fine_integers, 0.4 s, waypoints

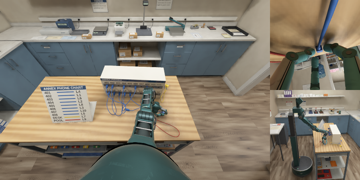R 508 -227 20, -8 -74 -67, 63 -56 54, 23, tips 0 -8 153, 27 16 153, -17 10 153. Base. Head 0 50. Camera 108 0 785, 64 0 -77, 0 -100 0
50790,-22716,1995,22190,7471,-4402,2298,0,-846,15287,2695,1556,15280,-1714,989,15260,0,0,0,2,8723

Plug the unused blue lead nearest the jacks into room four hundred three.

51018,-22721,1807,22238,7467,-4351,2325,0,-836,15286,2712,1551,15275,-1718,1003,15256,11,0,-4,81,8717
